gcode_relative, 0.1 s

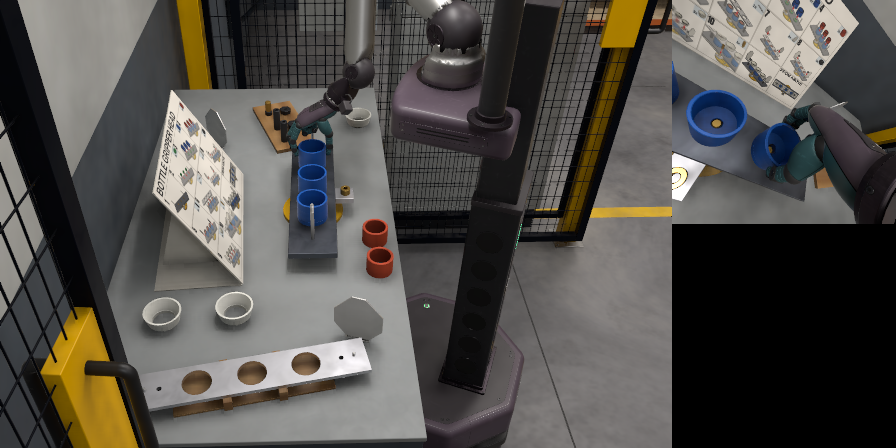R 380 27 114, 0 1 -100, 94 34 0, 62, tips 16 6 125, 24 84 125, 7 83 126, -10 42 56, -22 42 51. Base. Camera -188 1324 1033, 28 -72 -63, -93 -36 0

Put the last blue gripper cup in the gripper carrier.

G91 G1 X-0.2 Y-0.1 Z-1.5 A0.0 B0.0 C0.0 S47.7
